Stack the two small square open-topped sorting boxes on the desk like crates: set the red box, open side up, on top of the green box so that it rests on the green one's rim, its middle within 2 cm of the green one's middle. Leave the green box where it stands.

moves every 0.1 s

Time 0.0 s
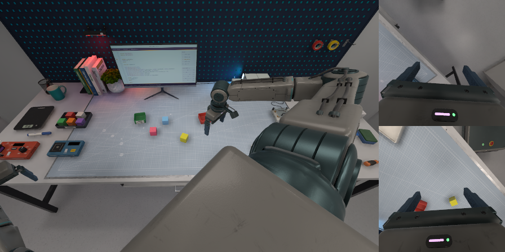C549 R533656380500600500430500429110e612573345 L339657304500600500430500428110e401623242

R501498498 L500499499
R501497503502502501500
R500495510504505502500
R499492524508508504500
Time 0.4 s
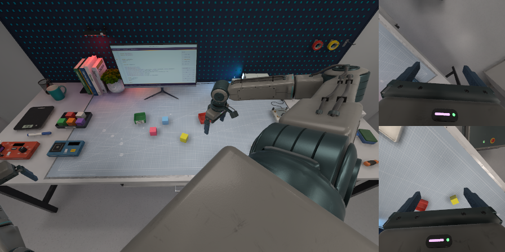C549 R532656382499600502428501431110e611571346 L338658304500600500430500428110e401623242

R498489537511511506500
R498486548513514508500
R498484553514515508500
R497483555514515509500
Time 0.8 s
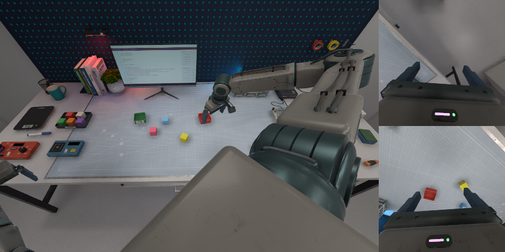C549 R532652397493598516418503442110e610561350 L339658304500600500430500428110e402623242

R497483555515515509500
R498484555515515509500 L501498498
R499484555515516508500
R499484554515516508500
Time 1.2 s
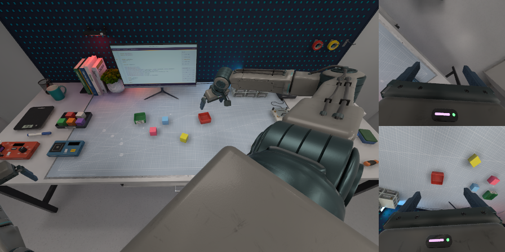C549 R531647416488594533409503458110e610572347 L338657304500600500430500428110e401623242

R498484553515516508500
R498486545514514507500
R498488534512512506500
R499492521509509505500
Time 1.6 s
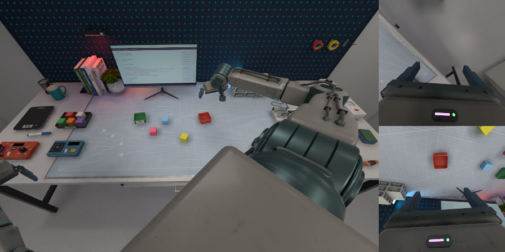C550 R530643430487587548404501473110e607586345 L339658304500600500430500428110e402623242

hold
hold
hold
hold
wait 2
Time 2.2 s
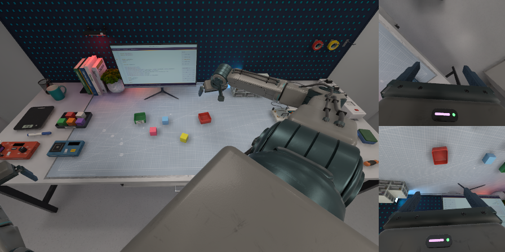C549 R530643432487585551403500476110e606588345 L339658304500600500430500428110e401623242

R501497498
R501496497
hold
hold
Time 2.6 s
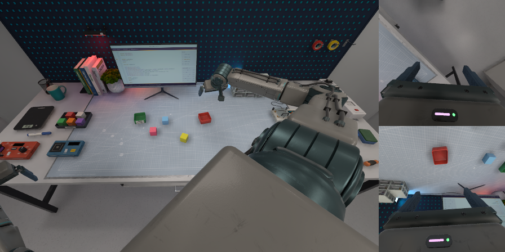C549 R530642432487585551403500476110e606587345 L339657304500600500430500428110e401623242

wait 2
L500500499
R501502498e498509500 L500503499e499503501
R501508498e498515500 L500509498e499509501
R500516498e498523500 L500517498e499517501
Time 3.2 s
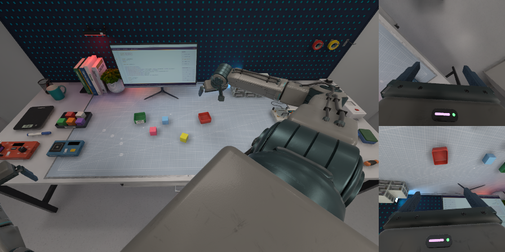C549 R530643432487585551403500476110e606586345 L339658304500600500430500428110e401623242

R500524498e498531499 L500524498e500523501
R500530498e497538498 L500531499e500527501
R500533498e497540497 L500533499e500528500
R501530498e497538498 L500532499e500528501
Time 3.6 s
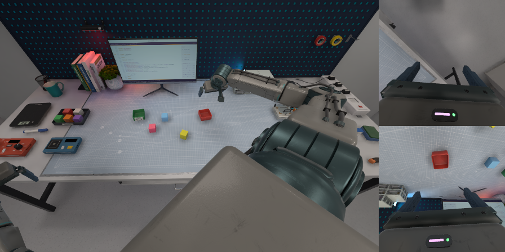C550 R530644432487585551403500476110e606588345 L339659304500600500430500428110e402624242

R501528498e498535499 L500529499e500527501
R501526498e498533499 L500527499e500527501
R501525498e498532500 L500525498e499527501
R500525499e498532500 L500525499e499527501
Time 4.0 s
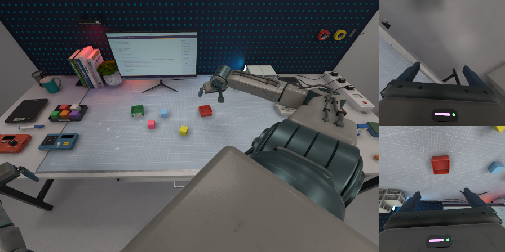C549 R530644432487585551403500476110e606588345 L338659304500600500430500428110e402624242

R500527499e498534500 L500527499e499528501
R500527498e498534500 L500528499e500528501
R501526498e498533500 L501528499e500528501
R501526498e498532500 L501527499e500527501
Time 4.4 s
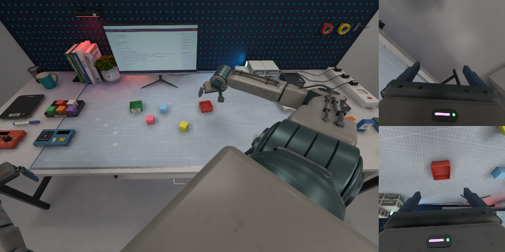C550 R530644432487585551403500476110e606588345 L338659304500600500430500428110e402624242

R501525498e498532500 L500526498e500527501
R500525498e498532500 L500526498e499527501
R500525499e498532500 L500526498e499527501
R500523499e499530500 L500524499e499526501
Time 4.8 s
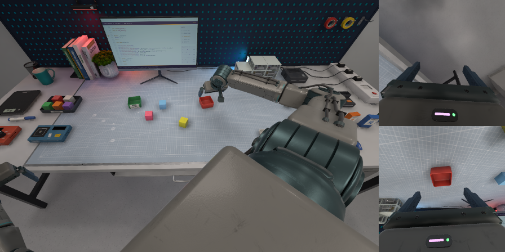C549 R530644432487585551403500476110e606588345 L339659304500600500430500428110e402624242

R501519499e500524501 L500519499e499524502
R501511498e500517501 L500512499e499517502
hold
R501500498
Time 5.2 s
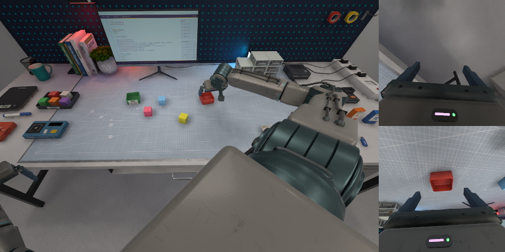C550 R530642432487585551403500476110e607586345 L339657304500600500430500428110e401623242

hold
hold
hold
R499509505
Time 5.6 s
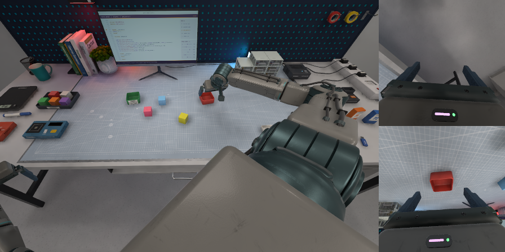C549 R530642432487585551403500476110e607586345 L338657304500600500430500428110e401623242

R497519512
R495531519
R494536522
R494535521
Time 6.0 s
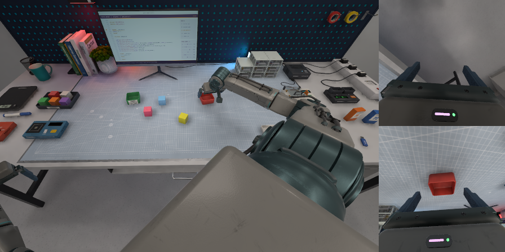C549 R529651437487585551403499476110e599601343 L338657304500600500430500428110e401623242

R495529517
R496521512
R498513507
R499507503
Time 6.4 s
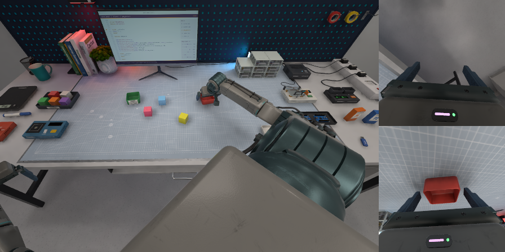C550 R528659442487585551403500475110e591611342 L339657304500600500430500428110e402623242

R500502501
hold
R500498499500500500460
R500498499500500500460
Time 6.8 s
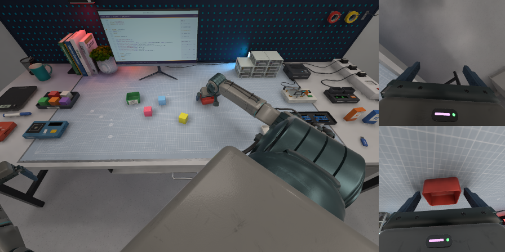C550 R528660443487585551403500476110e590612342 L339657304500600500430500428110e401623242

R500498499500500500460
R500498499500500500462
hold
hold
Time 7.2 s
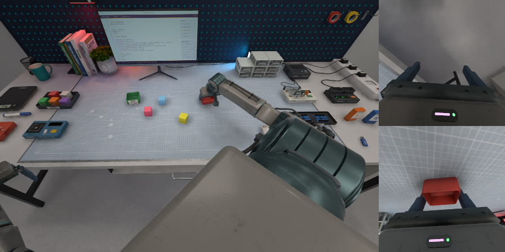C549 R528660443487585551403500476074e590612342 L339657304500600500430500428110e401623242

hold
hold
R500489499
R500477499
R495458499
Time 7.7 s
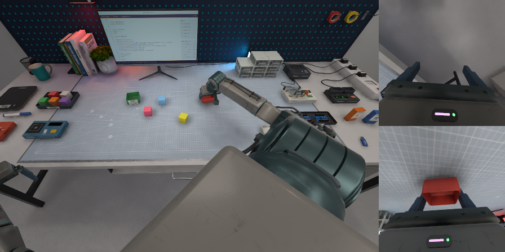C550 R527657443487585551403500476074e591611343 L339657304500600500430500428110e401623242

R487446498
R470447498
R453457499500501500500
R438474499
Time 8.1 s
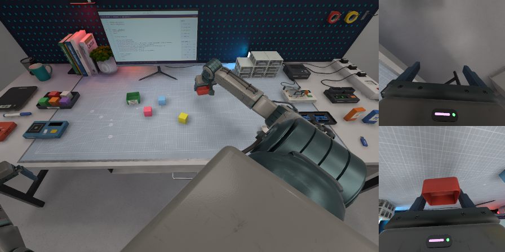C549 R518642443487585551403499476074e586609348 L338657304500600500430500428110e401623242

R430485500501501499500
R427494500501501499500
R427497499
R427498499501501500500
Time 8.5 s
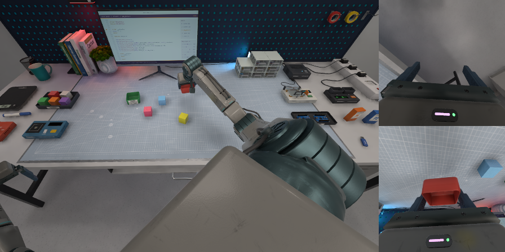C550 R495640443488585551403500477074e560622349 L339657304500600500430500428110e402623242

R427499499501501500500
R427499499
R426500499500501500500
R426499499
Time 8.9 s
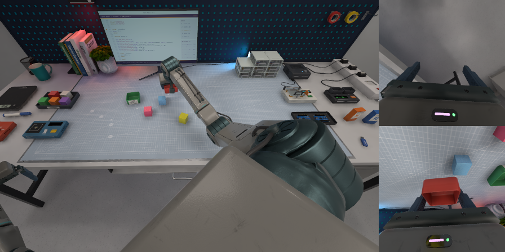C550 R471640444489585551402500478074e533625348 L339657304500600500430500428110e402623242

R426499499501502500500
R427499499
R427499498
R427499499
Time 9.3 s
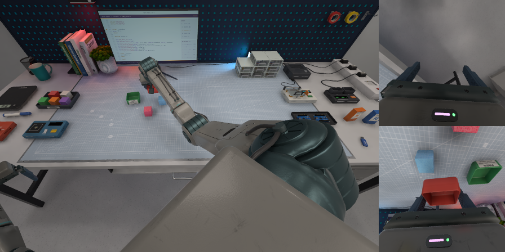C550 R448641444490585552402501480074e509621347 L339657304500600500430500428110e402623242

R428499499500501501500
R429500499
R433499499
R446499498501501500500
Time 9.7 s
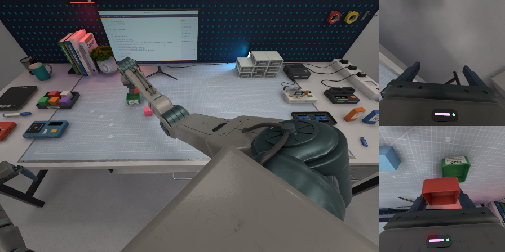C550 R425641444490585552402500481074e490608346 L339658304500600500430500428110e402624242

R462498498
R480499499
hold
hold
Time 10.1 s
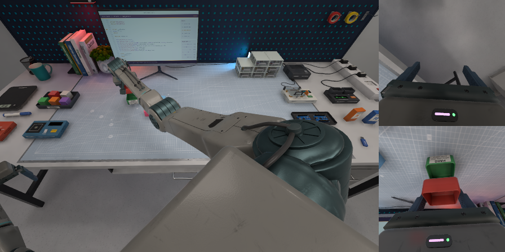C549 R417642444491584553402501481074e482600347 L339658304500600500430500428110e402624242

R501498499
hold
hold
R501505496
R501512494499501501500
